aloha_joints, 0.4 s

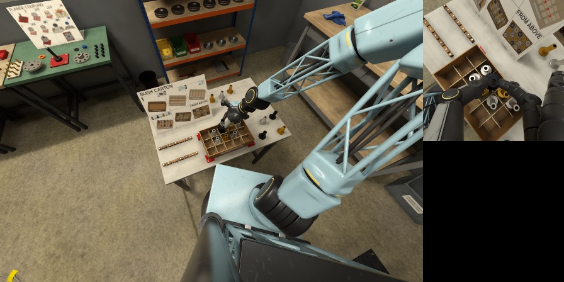R joints 30 30 54 142 3 5 19, 469 246 189, 11 46 -88, 99 -12 6, 18, tips 0 -22 175, 30 120 161, 0 19 177, -30 127 155. Torso joints 558. Base. Head 13 65. Camera 0 217 887, 42 9 -90, 22 -98 0
[0.526, 0.527, 0.940, 2.471, 0.057, 0.083, 0.337, 0.12, 0.000, -0.022, 0.175, 0.030, 0.120, 0.161, 0.000, 0.019, 0.177, -0.030, 0.127, 0.155, 0.558, 0.000, 0.000, 0.000, 0.221, 1.131]

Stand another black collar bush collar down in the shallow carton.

[0.302, 0.490, 0.883, 2.506, 0.153, -0.029, 0.442, 0.02, 0.000, -0.012, 0.172, 0.030, 0.124, 0.158, 0.000, 0.002, 0.170, -0.030, 0.127, 0.155, 0.558, 0.000, 0.000, 0.000, 0.221, 1.130]
